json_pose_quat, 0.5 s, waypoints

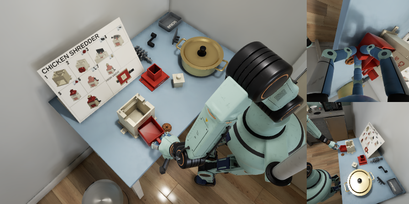R 358 167 42, 44 -36 -82, 64 -51 57, 10, tips 0 -12 145, 12 7 146, -12 7 146. Base. Camera 318 470 961, 11 -47 -88, -98 -21 0
{"arm": {"position": [0.358, 0.167, 0.042], "rotation": [0.270, 0.860, 0.414, 0.128], "gripper": 0.010, "thumb": [0.000, -0.012, 0.145], "index": [0.012, 0.007, 0.146], "middle": [-0.012, 0.007, 0.146]}, "base": [0.000, 0.000, 0.000]}

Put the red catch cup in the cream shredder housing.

{"arm": {"position": [0.369, 0.146, 0.042], "rotation": [0.263, 0.840, 0.453, 0.143], "gripper": 0.000, "thumb": [0.000, -0.001, 0.139], "index": [-0.012, -0.002, 0.130], "middle": [0.011, 0.000, 0.132]}}
